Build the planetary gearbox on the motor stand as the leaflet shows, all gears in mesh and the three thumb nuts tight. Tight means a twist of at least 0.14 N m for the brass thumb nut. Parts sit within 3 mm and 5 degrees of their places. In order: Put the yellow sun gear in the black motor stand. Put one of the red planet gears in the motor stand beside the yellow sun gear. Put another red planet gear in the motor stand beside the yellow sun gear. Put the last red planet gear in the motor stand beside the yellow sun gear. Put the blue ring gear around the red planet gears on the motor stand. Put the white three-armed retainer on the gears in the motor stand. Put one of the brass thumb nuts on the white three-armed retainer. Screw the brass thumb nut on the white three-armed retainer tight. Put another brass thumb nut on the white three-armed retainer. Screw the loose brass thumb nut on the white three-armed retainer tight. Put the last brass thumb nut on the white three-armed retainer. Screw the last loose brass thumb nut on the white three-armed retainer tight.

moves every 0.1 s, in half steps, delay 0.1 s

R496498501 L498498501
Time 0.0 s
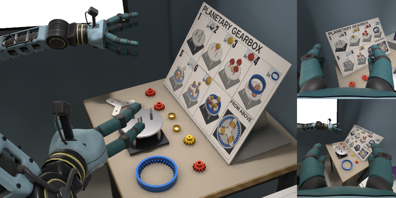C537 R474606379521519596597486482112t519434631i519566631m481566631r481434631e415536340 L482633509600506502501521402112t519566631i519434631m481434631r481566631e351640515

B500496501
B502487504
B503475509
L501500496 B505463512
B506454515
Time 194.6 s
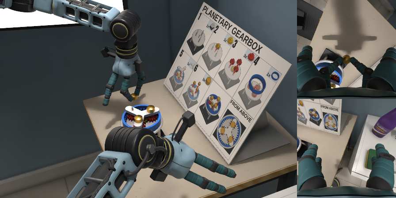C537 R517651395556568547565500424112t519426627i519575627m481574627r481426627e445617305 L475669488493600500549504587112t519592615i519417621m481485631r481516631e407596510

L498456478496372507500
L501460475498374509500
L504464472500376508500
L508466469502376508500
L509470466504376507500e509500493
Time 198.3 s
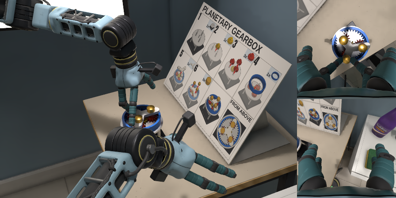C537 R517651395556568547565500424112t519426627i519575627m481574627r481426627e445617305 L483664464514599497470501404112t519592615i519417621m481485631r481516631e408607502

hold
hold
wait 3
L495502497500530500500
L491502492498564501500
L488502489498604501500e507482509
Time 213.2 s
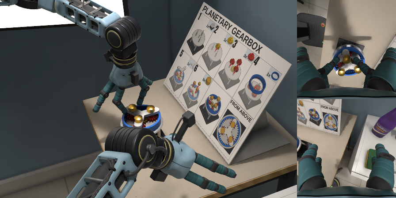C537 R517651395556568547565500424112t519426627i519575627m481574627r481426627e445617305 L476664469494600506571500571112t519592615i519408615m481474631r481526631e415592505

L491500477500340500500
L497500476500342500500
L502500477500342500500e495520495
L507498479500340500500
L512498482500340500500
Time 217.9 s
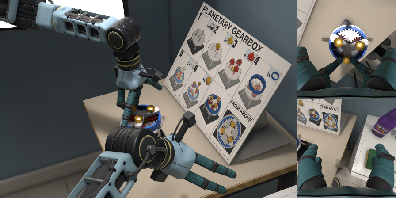C537 R517651395556568547565500424112t519426627i519575627m481574627r481426627e445617305 L482665463508600496441501419112t519592615i519408615m481484630r481517630e411605501

L479498493498648501500e508480506
L476498496500650500500e508480506
L477498500500648500500e510478505
L476498505500648500500
L478498510501648502500
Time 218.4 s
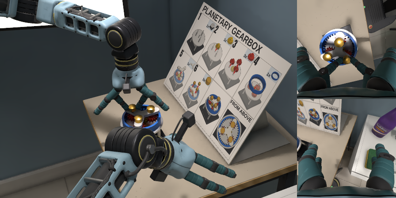C537 R517651395556568547565500424112t519426627i519575627m481574627r481426627e445617305 L478665461500600491400501509112t519592615i519408615m481484630r481517630e412601502

L481498514501648502500
L484498517500650500500
L487498520500648500500
L491498521500648500500e509476504
L496498522502648499500e511474503
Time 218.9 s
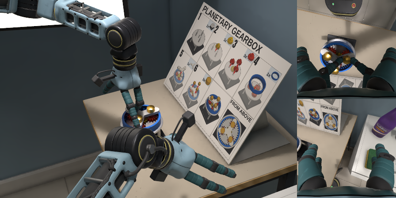C537 R517651395556568547565500424112t519426627i519575627m481574627r481426627e445618305 L475665464492600495456501590112t519592615i519408615m481484630r481517630e413598503

L500498523502648499500e511474503
L506498521502648499500e511476501
L509498518500648500500
L513498515500650500500
L516498514500650500500
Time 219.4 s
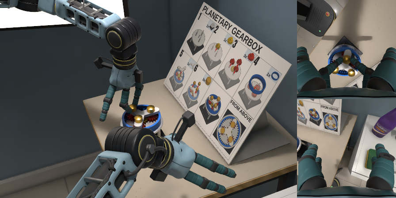C537 R517651395556568547565500424112t519426627i519575627m481574627r481426627e445617305 L475665468492600504553501585112t519592615i519408615m481484630r481517630e415593504

L517498510502650499500
L518496505501646498500
L517496501501632498500e508484500
L514498498499612498500e508482500
L510498497500574500500e506488498
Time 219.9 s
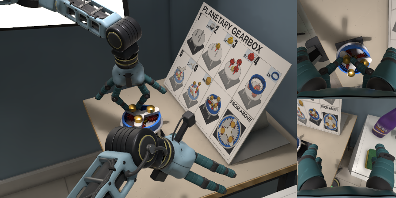C537 R517651395556568547565500424112t519426627i519575627m481574627r481426627e445617305 L479665470499600509600501500112t519592615i519408615m481484630r481517630e416590505

L503498497500540500500
L499498498
hold
hold
hold
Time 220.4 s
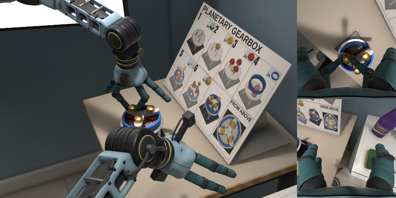C537 R517651395556568547565500424112t519426627i519575627m481574627r481426627e445617305 L480665470502600509594501467112t519592615i519408615m481484630r481517630e416589505

Lm500492500r500508500
Lm500493499r500507499
Lm500494498r500506498
L498498501m500492499r500508499
Lm500495501r500504501
Lm500497502r500502502
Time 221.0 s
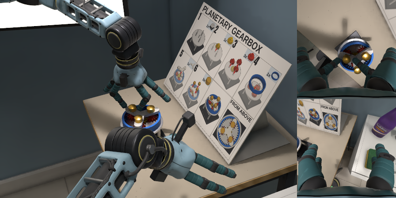C537 R517651395556568547565500424112t519426627i519575627m481574627r481426627e445617305 L480665469502600509594501467112t519592615i519408615m481476629r481525629e416589505

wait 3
L498498501
L496496501499496498500m500500501
L492496502500468500500
L488496501500434500500
L484498501500396500500
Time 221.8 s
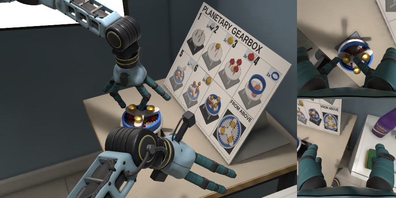C537 R517651395556568547565500424112t519426627i519575627m481574627r481426627e445617305 L480664470502600509597501475112t519592615i519408615m481474631r481526631e416589505

L479500498500368500500
L477500494500352500500e497514497
L476500490500344500500
L482498487500342500500
L483498484500340500500
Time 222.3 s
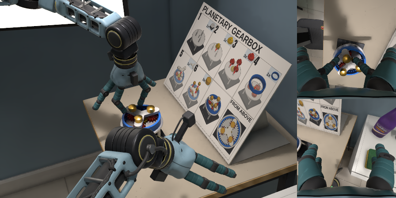C537 R517651395556568547565500424112t519426627i519575627m481574627r481426627e445617305 L476664468494600506571500571112t519592615i519408615m481474631r481526631e415592504

L486500481500340500500
L492500479500340500500e493518498
L498500478500342500500
L502498477498342501500
L506498477498342501500
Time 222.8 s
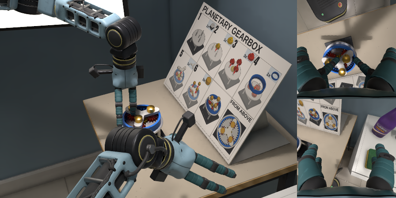C537 R517651395556568547565500424112t519426627i519575627m481574627r481426627e445617305 L475664465492600498480500598112t519592615i519408615m481474631r481526631e414596504

L509498481498340501500
L515500485500340500500e494520493
L518500489500340500500e494518493
L522498496500342500500e494518493
L521500500499342498500e492520494
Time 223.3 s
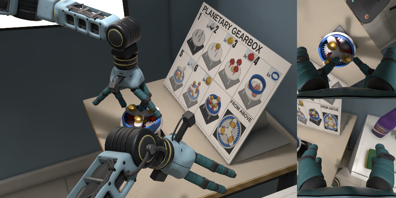C537 R517651395556568547565500424112t519426627i519575627m481574627r481426627e445617305 L478664462498600492403500526112t519592615i519408615m481474631r481526631e412600503

L520500505499340498500e492520494
L519500509499344498500
L515502510499358498500
L512504511499380498500
L507504509499420498500
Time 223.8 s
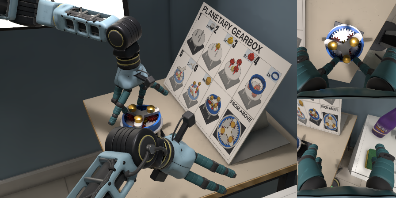C537 R517651395556568547565500424112t519426627i519575627m481574627r481426627e445617305 L482665463506600494430500429112t519592615i519408615m481474631r481526631e411604501

L501502504500456500500
hold
hold
hold
hold
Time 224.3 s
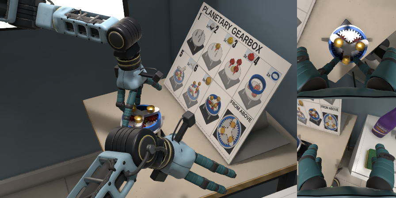C537 R517651395556568547565500424112t519426627i519575627m481574627r481426627e445617305 L483665463508600496451500413112t519592615i519408615m481474631r481526631e411606500

Lm500507501r500494502
Lm500515496r500486496
Lr500486496
Lm500514495r500486495
Lm500514495r500486495
Lm500514495
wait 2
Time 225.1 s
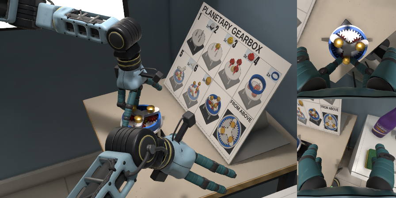C537 R517651395556568547565500424112t519426627i519575627m481574627r481426627e445617305 L483665463508600496451500413112t519592615i519408615m481483630r481516629e411606500

hold
L493498498500532500500
L490498493500566500500
L485498490500606500500
L482498488499630498500e507478510
L476498490500646500500
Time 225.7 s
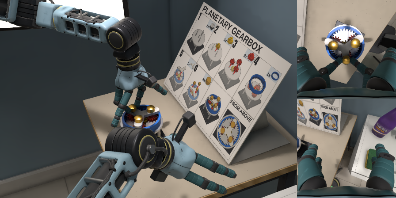C537 R517651395556568547565500424112t519426627i519575627m481574627r481426627e445617305 L481665462506600493423500436112t519592615i519408615m481483630r481516629e411605501

L476498495500654500500
L473498499500656500500
L474498505500658500500
L476498509500658500500
L477498515501658502500e510474505
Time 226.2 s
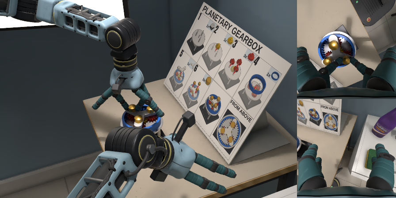C537 R517651395556568547565500424112t519426627i519575627m481574627r481426627e445617305 L477665462498600492407501536112t519592615i519408615m481484630r481516629e412601503

L482498518501658502500e512472505
L485498521501658502500e512472505
L490498522500658500500e509478504
L494500523500654500500e509478504
L498500521500638500500
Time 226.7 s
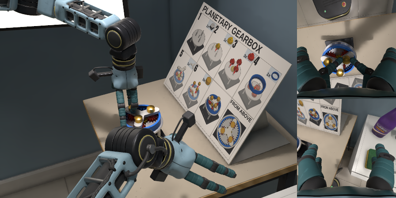C537 R517651395556568547565500424112t519426627i519575627m481574627r481426627e445617305 L474665465491600498489501599112t519592615i519408615m481484630r481516630e413596504

L501498516500618500500
L502498514502598499500
L503498512502588499500
L505498509502582499500
L507498509500580500500
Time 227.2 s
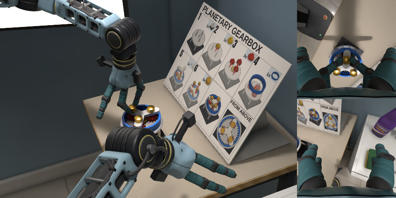C537 R517651395556568547565500424112t519426627i519575627m481574627r481426627e445618305 L475665468493600505561500579112t519592615i519408615m481484630r481516630e414593505

L506498507500578500500
L508498506500576500500
L507498504500570500500
L507498502500560500500e506488498
L503498503500540500500
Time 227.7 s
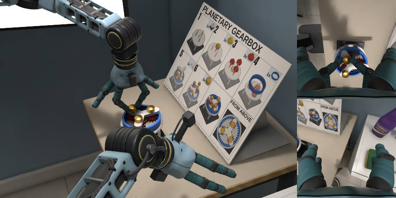C537 R517651395556568547565500424112t519426627i519575627m481574627r481426627e445618305 L477665470496600508592501538112t519592615i519408615m481485630r481516630e415592505

hold
hold
hold
hold
L498498501499512498500
L500498500499524498500
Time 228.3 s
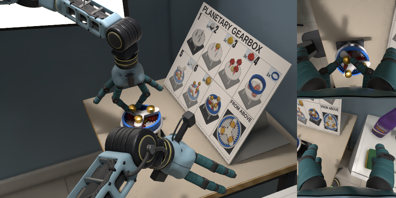C537 R517651395556568547565500424112t519426627i519575627m481574627r481426627e445617305 L478665470497600508597501526112t519592615i519408615m481485630r481516630e415590505

L504498501499540498500
L504498501500550500500
L506500500500556500500
L506498500500556500500
L506498498500550500500
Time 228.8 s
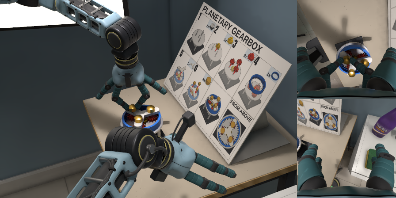C537 R517651395556568547565500424112t519426627i519575627m481574627r481426627e445617305 L479665470499600509600501501112t519592615i519408615m481486629r481515629e415590505

L503498497500544500500
hold
L498500494499516498500
hold
hold
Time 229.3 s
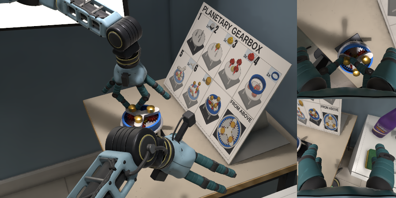C537 R517651395556568547565500424112t519426627i519575627m481574627r481426627e445617305 L480665471502600509597501475112t519592615i519408615m481486629r481516629e416589505

L496498493500502500500
hold
L496498495m500492500r500509500
Lm500493499r500508499
hold
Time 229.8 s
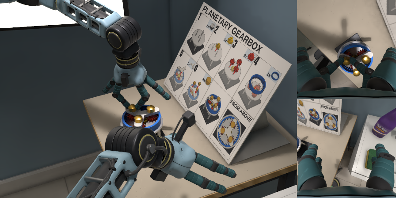C537 R517651395556568547565500424112t519426627i519575627m481574627r481426627e445617305 L480665471502600509596500474112t519592615i519408615m481487629r481515629e416589505

Lm500491500r500510500
Lm500492502r500506502
Lm500494502r500503502
Lm500498502r500500502
hold
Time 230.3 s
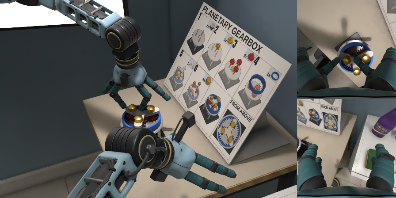C537 R517651395556568547565500424112t519426627i519575627m481574627r481426627e445617305 L480665470502600509596500474112t519592615i519408615m481474630r481527630e416589505

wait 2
L498492501
L498484499500498500500
L498470494500492500500
L499460488500484500500
L500460477500468500500
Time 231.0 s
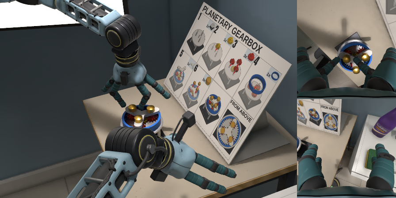C537 R517651395556568547565500424112t519426627i519575627m481574627r481426627e445617305 L480663470502600509597500475112t519592615i519408615m481475631r481526631e416588505

L503466466500450500500e524488481
L504480455500436500500
L507494450500428500500
L505512453500434500500
L503526460500446500500
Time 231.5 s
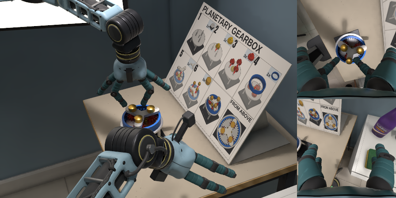C537 R517651395556568547565500424112t519426627i519575627m481574627r481426627e445617305 L481657463499600509600500508112t519592615i519408615m481475631r481526631e419587502

L501534473500464500500
L500536485500478500500
L498528494
L498520499
L498512499
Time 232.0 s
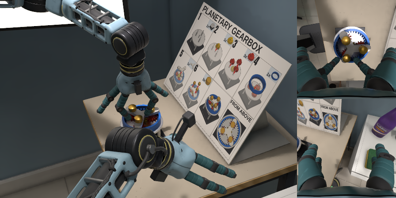C537 R517651395556568547565500424112t519426627i519575627m481574627r481426627e445617305 L482663458496600509594501534112t519592615i519408615m481475631r481526631e422591497

hold
hold
hold
hold
Lm500506502r500494502
Lm500514496r500485496
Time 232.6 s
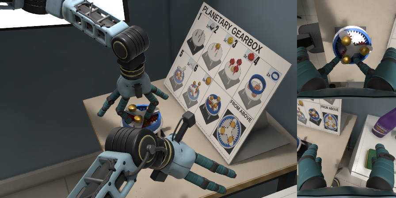C537 R517651395556568547565500424112t519426627i519575627m481574627r481426627e445617305 L482665457496600509594500534112t519592615i519408615m481475631r481526631e422592496

Lm500515496
Lm500514495r500486495
Lm500514495r500486495
Lr500486495
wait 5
L496496499
hold
hold
hold
L500496500500514500500
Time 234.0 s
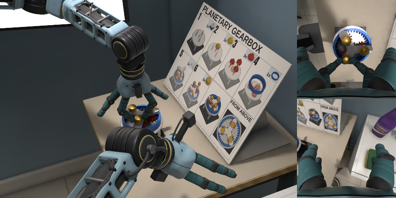C537 R517651395556568547565500424112t519426627i519575627m481574627r481426627e445617305 L482665457496600509594500534112t519592615i519408615m481484630r481517630e422592496

L502496501500530500500
L505496503500548500500
L505496503499558498500
L504498501499558498500
L504498501498552499500
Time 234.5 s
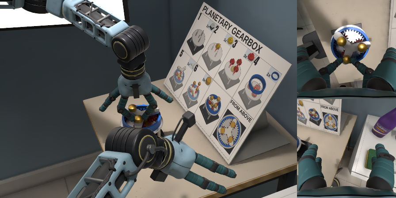C537 R517651395556568547565500424112t519426627i519575627m481574627r481426627e445617305 L483665458499600510600500509112t519592615i519408615m481485630r481517630e423591496

L502498501498536501500
hold
L498498501500508500500
hold
hold
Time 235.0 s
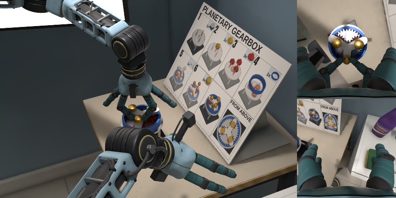C537 R517651395556568547565500424112t519426627i519575627m481574627r481426627e445617305 L484665458500600509599501490112t519592615i519408615m481485630r481517630e422591497

Lm500493500r500507500
Lm500493499r500508499
Lm500494498r500507499
Lm500491500r500509500
Lm500494501r500504501
Lm500496502
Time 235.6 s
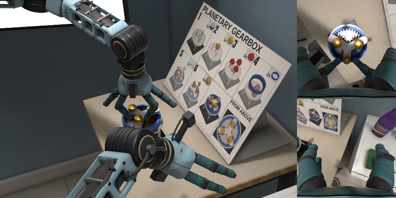C537 R517651395556568547565500424112t519426627i519575627m481574627r481426627e445617305 L484665458501600509599500489112t519592615i519408615m481478628r481524629e422591497

Lm500499502r500499501
Lr500499501
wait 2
L498492501
L496484501500496500500
L497470505500480500500e502482506
L498460507500460500500
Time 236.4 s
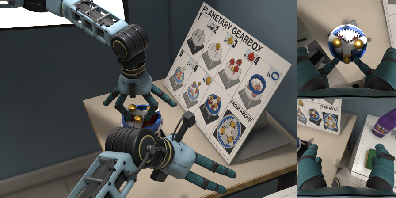C537 R517651395556568547565500424112t519426627i519575627m481574627r481426627e445617305 L484664458500600509599501490112t519592615i519408615m481474631r481526631e422590497

L499460513500430500500
L498468515500402500500
L499478517500384500500
L499488517500376500500
L502494514500374500500e501506496
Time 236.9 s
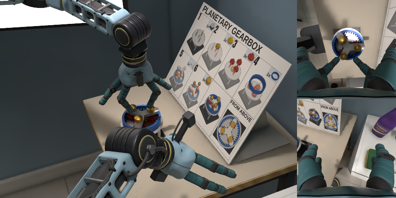C537 R517651395556568547565500424112t519426627i519575627m481574627r481426627e445618305 L484658460496600508593500537112t519592615i519408615m481474631r481526631e422588498

L503498512500372500500
L507502509500372500500
L510508505500372500500
L512518505500380500500
L512528505500392500500
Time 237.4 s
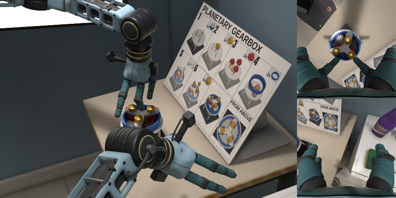C537 R517651395556568547565500424112t519426627i519575627m481574627r481426627e445617305 L485657462491600502530500595112t519592615i519408615m481474631r481526631e422590497

L510534505500420500500
L505536503500450500500
L502528501499476498500
L498520501499490498500
Le502498499
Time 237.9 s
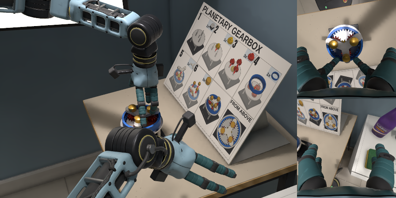C537 R517651395556568547565500424112t519426627i519575627m481574627r481426627e445617305 L487664463491600497478500597112t519592615i519408615m481474631r481526631e423595494

hold
L498500501
hold
hold
Lm500507500r500492500
Lm500512498r500488498
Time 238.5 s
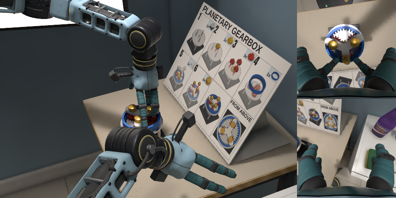C537 R517651395556568547565500424112t519426627i519575627m481574627r481426627e445617305 L488665463491600497476501597112t519592615i519408615m481474631r481526631e423595494

Lm500514496r500486496
Lm500514495r500486495
Lm500514495r500486495
Lm500514494r500486494
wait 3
L497496503500514500500
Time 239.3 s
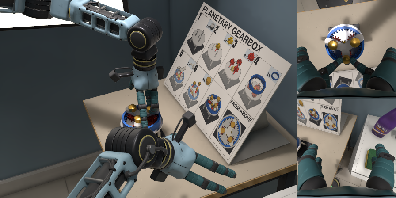C537 R517651395556568547565500424112t519426627i519575627m481574627r481426627e445617305 L488665463491600497476501597112t519592615i519408615m481484629r481515629e423595494

L497496505500530500500
L496498507500548500500
L496498509500558500500
L496498509500558500500
L498498509500552500500
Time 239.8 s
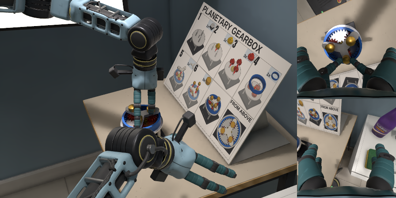C537 R517651395556568547565500424112t519426627i519575627m481574627r481426627e445617305 L487665464491600499501501600112t519592615i519408615m481484629r481515629e423594494

L498498507499536498500
hold
hold
L494498502502502499500
hold
